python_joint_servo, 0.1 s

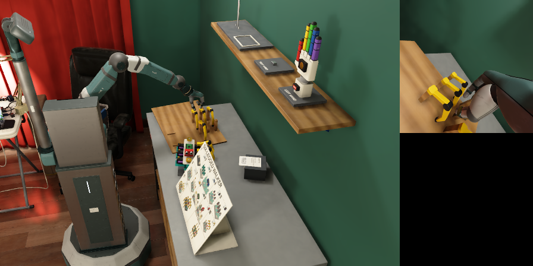R joints 76 36 89 16 -6, 230 -643 159, -5 -6 -100, 32 -95 4, 14, tips 15 26 124, 15 67 125, 6 44 74. Torso joints 602. Base. Camera -1552 -341 1258, 80 -14 -58, -17 -99 0
arm.servo_j([1.330, 0.635, 1.546, 0.271, -0.107])
arm.gripper.move(0.014)
arm.move_thumb(0.015, 0.026, 0.124)
arm.move_index(0.015, 0.067, 0.125)
arm.move_middle(0.006, 0.044, 0.074)
torso.move(0.602)
base.move(0.000, 0.000, 0.000)

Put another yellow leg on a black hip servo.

arm.servo_j([1.407, 0.616, 1.579, 0.256, -0.124])
arm.move_index(0.016, 0.067, 0.125)
arm.move_middle(0.006, 0.044, 0.075)
